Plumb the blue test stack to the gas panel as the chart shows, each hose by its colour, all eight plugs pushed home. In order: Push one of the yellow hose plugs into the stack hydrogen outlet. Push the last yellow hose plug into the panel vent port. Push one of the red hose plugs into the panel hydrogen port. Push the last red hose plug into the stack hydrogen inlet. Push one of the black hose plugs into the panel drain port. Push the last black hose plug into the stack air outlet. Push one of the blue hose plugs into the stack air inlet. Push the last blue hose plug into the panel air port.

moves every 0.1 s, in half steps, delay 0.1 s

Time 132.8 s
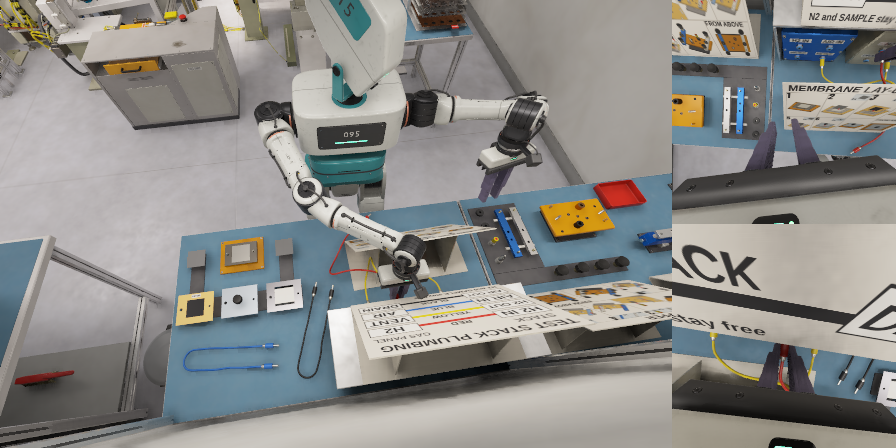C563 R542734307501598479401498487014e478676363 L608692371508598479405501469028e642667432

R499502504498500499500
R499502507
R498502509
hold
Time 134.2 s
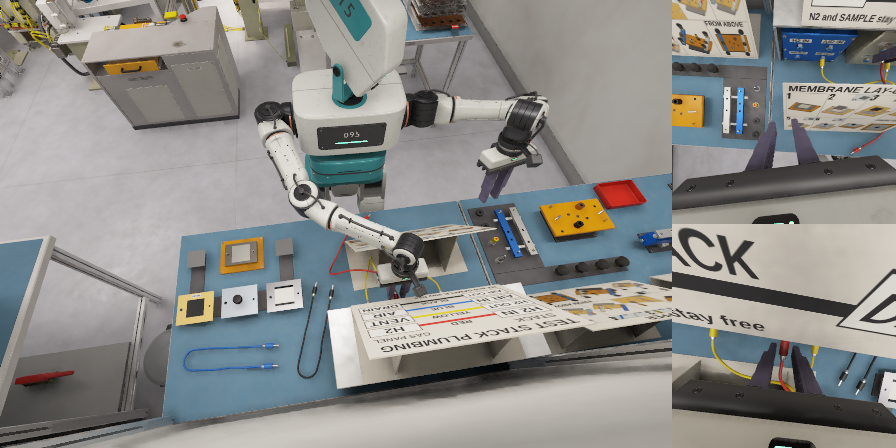C563 R541734308502597477401499486028e475677361 L608692371508598479405501469028e642667432

hold
hold
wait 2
R499480507
R497456516
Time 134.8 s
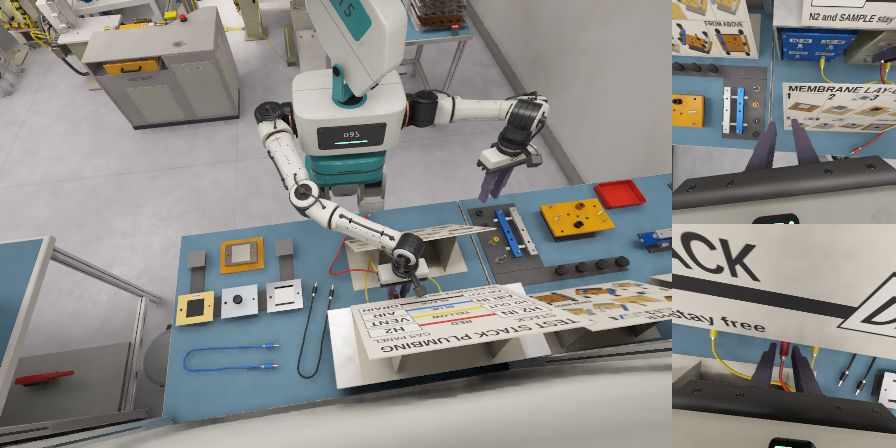C563 R542734307502597477401499486028e476677362 L608692371508598479405501469028e642667432

R489430520
R479416522
R469412519
R459416515501498498500e451460491
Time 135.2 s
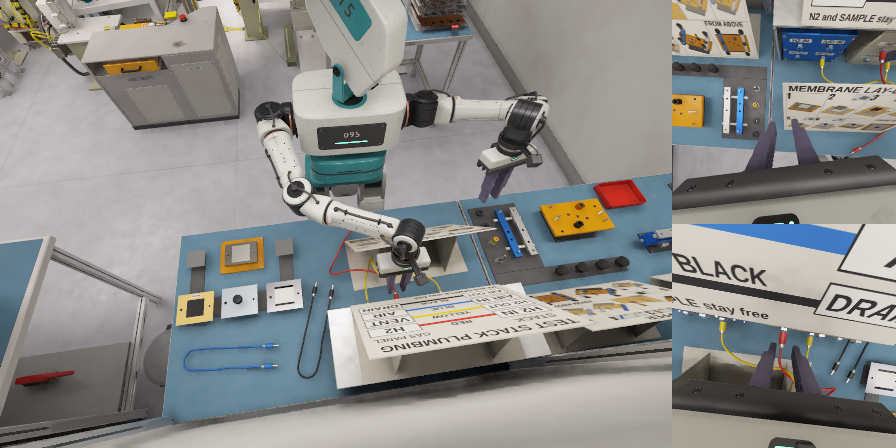C563 R539720311502597477401499486028e471671360 L608692371508598479405501469028e642667432

R444430511501492493500
R431448508499488486500
R420466506498484480500
R412478506496478476500
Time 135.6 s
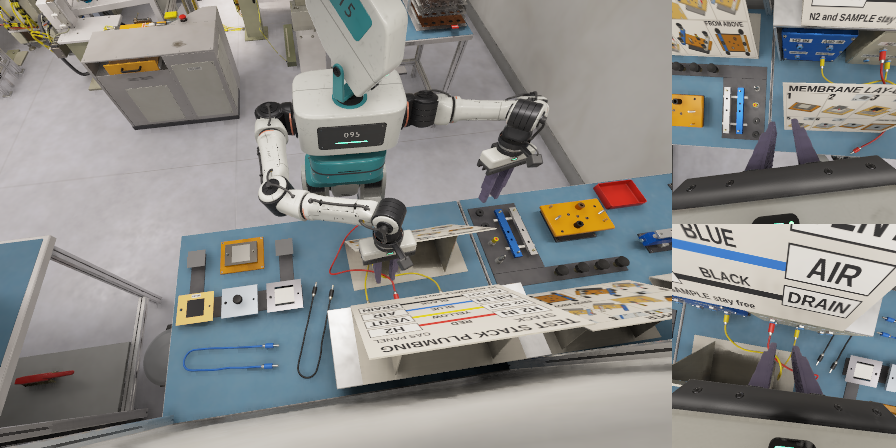C563 R528704314509597476402504481028e455666356 L608692371507598479405501469028e642667432

R410482506495476475500
R410482506495476475500e371534521
R414484507496478476500
R420488509498478475500
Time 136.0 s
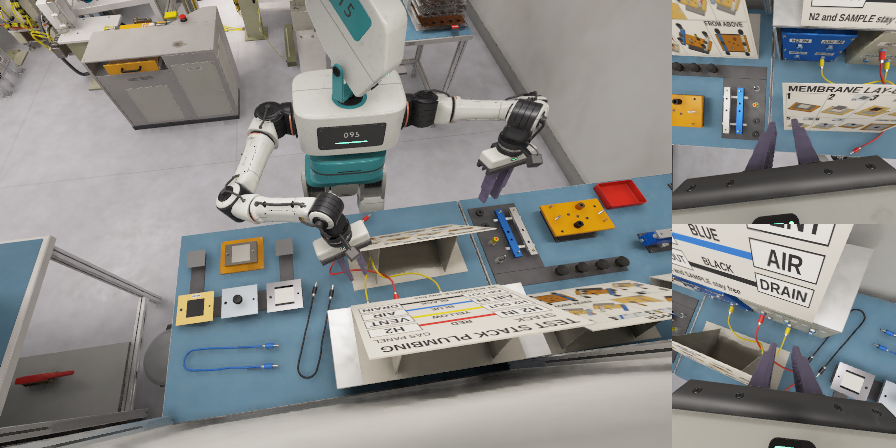C563 R508699315531592475409521465028e426674358 L608692371507598479405501469028e642667432

R433496515496476473500
R446504518495476475500
R459508521495476475500
R465510523496476473500
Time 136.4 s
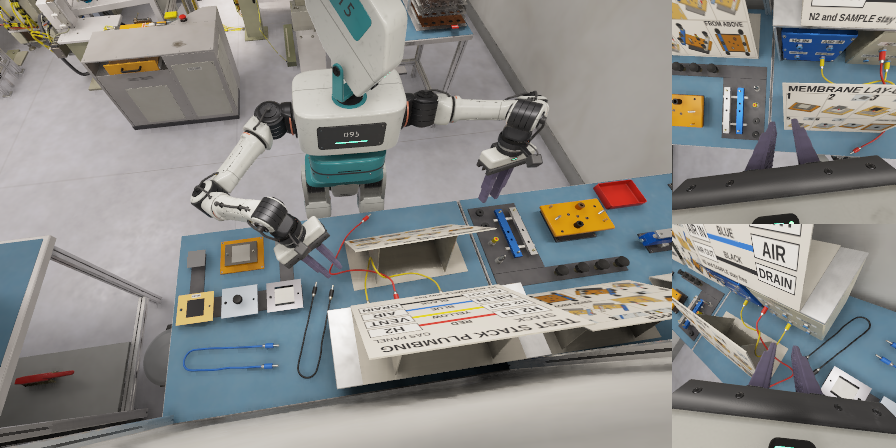C563 R492698318552583479422536449028e405683367 L608692371507598479405501469028e642667432

R467512525494476472500
R466512526493476474500
R466512526495476475500
R466510526495476475500
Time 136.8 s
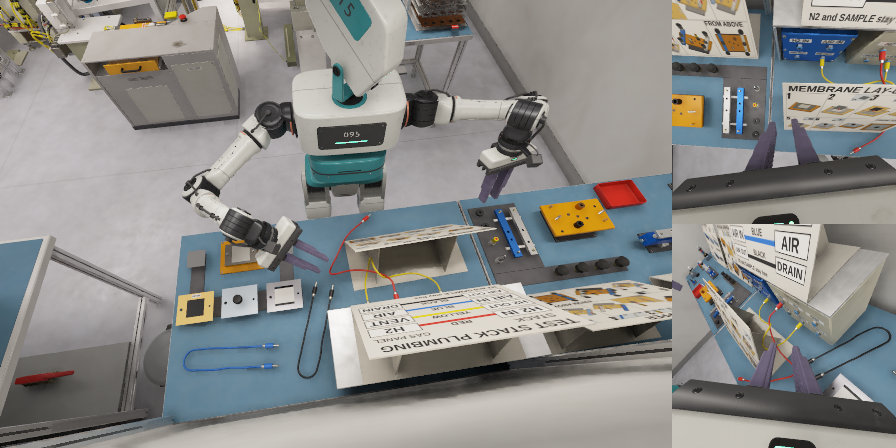C563 R484700324571569487442547434028e393692378 L608692371507598479405501469028e642667432

R464512525493476474500
R465512523494476472500
R469512519496476473500
R471512513495476475500
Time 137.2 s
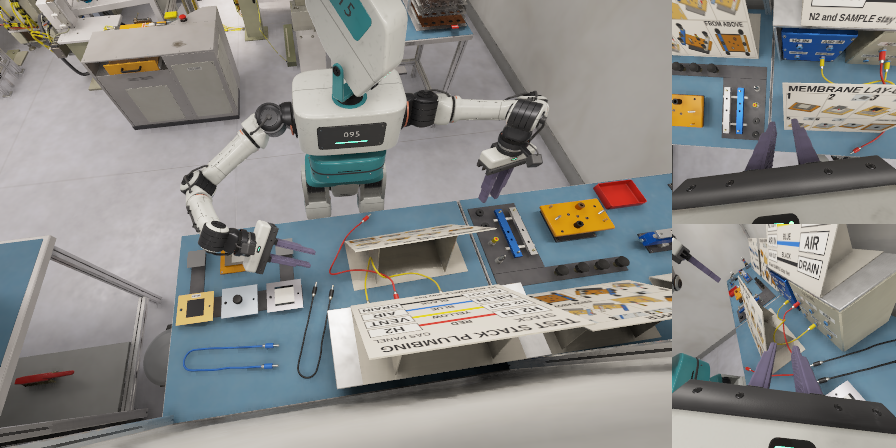C563 R476702329585553499465554423028e387699388 L608692371507598479405501469028e642667432

R479514506493476474500
R484516500493476474500e518524491
R487516497493476474500
R485514496493478476500
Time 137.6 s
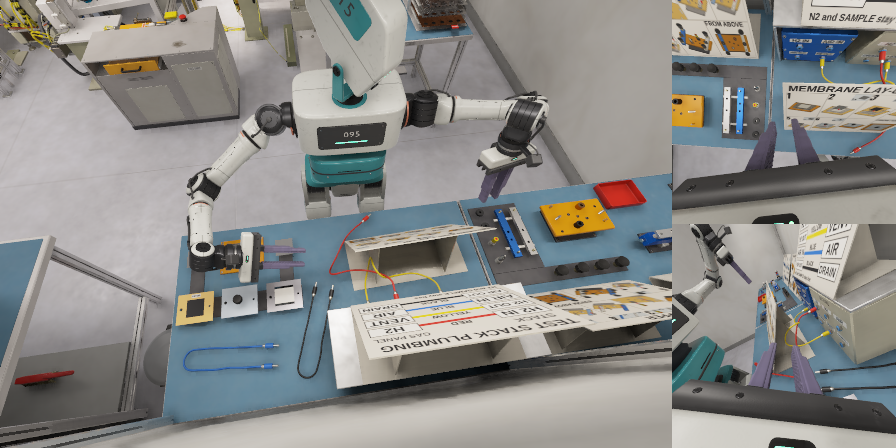C563 R470705331593535513491555417028e389705389 L608692371508598479405501469028e642667432

R488512498495482481500
R493508499496486486500
R496506499498492493500
hold
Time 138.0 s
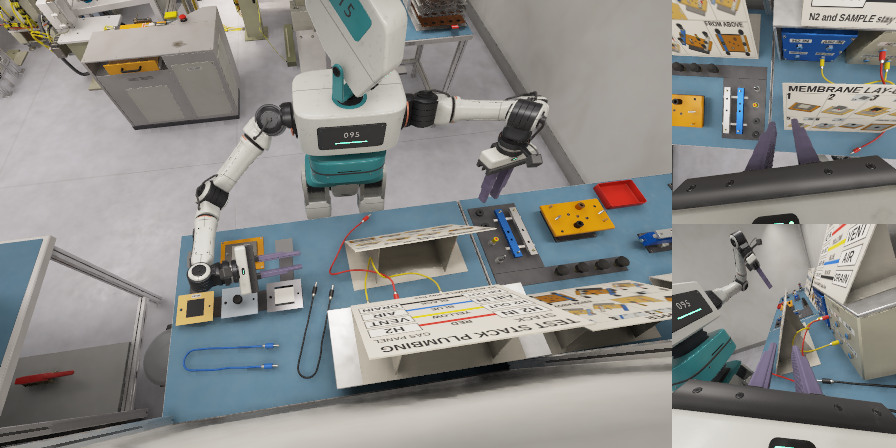C563 R468708330595520525511551415028e395709384 L608692371508598479405501469028e642667432

R500500500
hold
hold
hold
